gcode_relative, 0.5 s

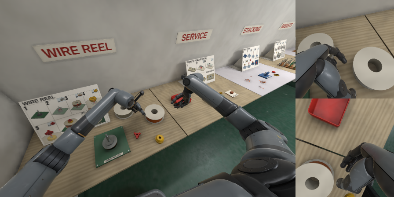R 557 -350 151, 9 77 -64, -8 -63 -77, 27, tips 17 25 124, 25 68 125, 6 68 125, -13 40 67. L 574 -109 131, -20 -50 -84, -91 -22 34, 44, tips 17 -5 120, 27 -87 121, 6 -44 75, -13 -40 66. Base. Camera 130 -24 656, 71 -21 -67, -28 -96 0

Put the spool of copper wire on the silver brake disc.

T1 G91 G1 X24.1 Y16.8 Z-25.4 A-0.3 B0.1 C6.2 S26.3
T2 G91 G1 X14.7 Y-7.9 Z-10.9 A-0.8 B14.7 C22.8 S43.8
